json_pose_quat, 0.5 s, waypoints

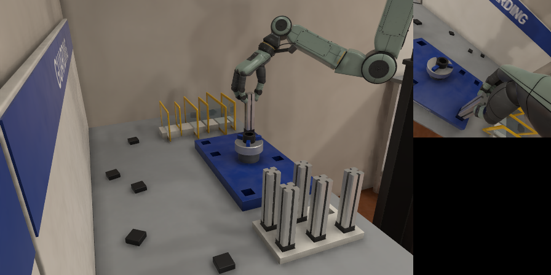R 495 -195 181, 1 0 -100, 99 10 1, 24, tips 19 35 148, 27 78 150, 5 78 150, -16 72 145. Base. Camera 900 873 532, -20 -89 -41, -97 23 -4
{"arm": {"position": [0.495, -0.195, 0.181], "rotation": [0.003, 0.670, 0.742, 0.006], "gripper": 0.024, "thumb": [0.019, 0.035, 0.148], "index": [0.027, 0.078, 0.150], "middle": [0.005, 0.078, 0.150], "ring": [-0.016, 0.072, 0.145]}, "base": [0.000, 0.000, 0.000]}

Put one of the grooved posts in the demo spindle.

{"arm": {"position": [0.496, -0.196, 0.169], "rotation": [-0.001, 0.671, 0.741, 0.000], "gripper": 0.009, "thumb": [0.021, 0.062, 0.139], "index": [0.026, 0.061, 0.145], "middle": [0.005, 0.068, 0.147], "ring": [-0.016, 0.072, 0.146]}}
